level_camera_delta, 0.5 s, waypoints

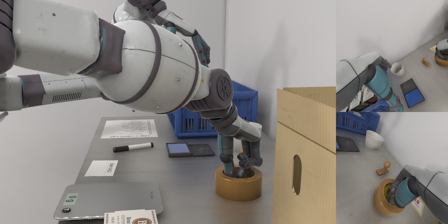R 166 323 820, 3 100 2, 81 -4 58, 0, tips 24 49 148, 25 68 149, 8 54 93. L 41 83 1131, 0 100 0, -100 0 -9, 119, tips 21 13 152, 30 -130 154, 6 -130 154. Camera 361, 0 20 98, 100 1 0

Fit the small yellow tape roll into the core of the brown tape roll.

R499505498500500500502t497493506i499505506m500500500 L501500500500500500500
